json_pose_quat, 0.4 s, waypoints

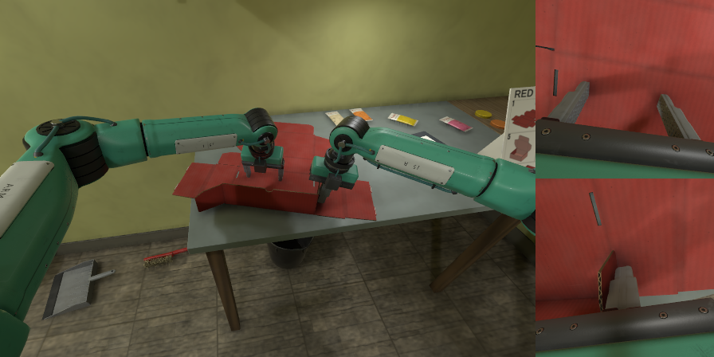R 611 -105 23, 1 14 -99, -9 -99 -14, 0. L 700 64 17, 26 -2 -97, -9 -100 0, 90. Base. Head 5 43. Camera 135 6 526, 73 6 -68, 8 -100 0
{"right": {"position": [0.611, -0.105, 0.023], "rotation": [0.073, -0.996, 0.046, 0.001], "gripper": 0.000}, "left": {"position": [0.700, 0.064, 0.017], "rotation": [0.006, 0.990, -0.043, 0.131], "gripper": 0.090}, "base": [0.000, 0.000, 0.000], "head": [0.083, 0.745]}

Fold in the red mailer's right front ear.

{"right": {"position": [0.600, -0.047, 0.022], "rotation": [0.111, -0.993, 0.046, -0.004]}, "left": {"position": [0.696, 0.064, -0.004], "rotation": [0.004, 0.992, -0.045, 0.120]}}
